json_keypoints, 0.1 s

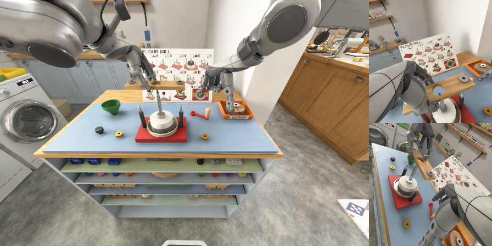R 497 -90 184, 0 0 -100, 79 62 0, 73, tips 9 -10 133, 16 112 134, 7 47 80, -11 44 71. L 533 121 228, 5 -37 -93, -100 -4 -3, 43, tips 14 -21 134, 25 -79 136, 6 -80 136, -11 -47 60. Camera 140 1 381, 77 1 -63, 2 -100 0
{"right": {"points": [497.4, -90.4, 303.8, 460.5, -119.1, 183.8, 533.8, -61.4, 183.8], "thumb": [8.8, -10.0, 133.1], "index": [16.2, 112.0, 134.2], "middle": [7.0, 47.0, 79.9], "ring": [-10.6, 43.6, 70.8]}, "left": {"points": [527.9, 165.2, 339.0, 502.2, 119.3, 226.7, 564.7, 121.8, 228.9], "thumb": [13.7, -20.6, 133.9], "index": [24.7, -79.4, 135.6], "middle": [6.5, -79.5, 135.7], "ring": [-10.7, -47.1, 60.1]}}

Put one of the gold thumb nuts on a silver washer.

{"right": {"thumb": [9.3, -9.7, 133.2], "middle": [7.0, 46.9, 79.3], "ring": [-10.6, 44.0, 70.1]}, "left": {"points": [528.2, 166.2, 315.8, 509.8, 119.6, 204.2, 557.4, 121.5, 205.8], "thumb": [15.6, -43.3, 128.9], "index": [23.7, -68.2, 133.5], "middle": [6.2, -68.7, 132.6], "ring": [-10.7, -46.5, 60.4]}}
